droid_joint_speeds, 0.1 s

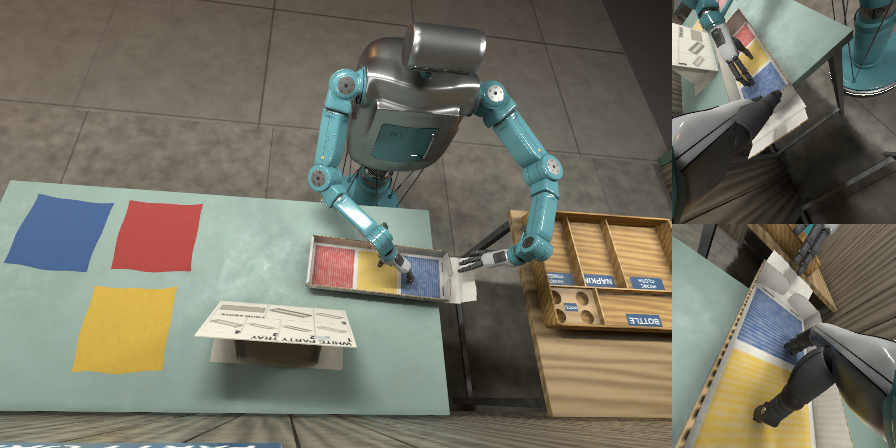R joints 52 11 -51 72 52 -59 -26, 551 -4 815, 7 -1 -100, 43 90 2, 96, tips 16 -9 122, 21 105 124, 4 106 126. L joints 76 44 -69 69 90 -82 -66, 540 321 899, -2 34 -94, -5 94 34, 29, tips 55 -104 74, 27 -144 96, 4 -151 105. Torso joints 305. Base. Camera 960 -376 2076, -42 11 -90, 0 99 13

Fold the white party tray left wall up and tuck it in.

[0.00, 0.00, 0.00, 0.00, 0.00, 0.00, 0.00, 0.00, 0.000, 0.000, 0.000, 0.000, 0.000, 0.000, 0.010, -0.002, -0.010, 0.00, 0.00, 0.00, 0.00, 0.00, 0.00, 0.00, 0.70, 0.000, 0.000, 0.000, 0.000, 0.000, 0.000, 0.000, 0.000, 0.000, 0.000, 0.000, 0.000, 0.00]
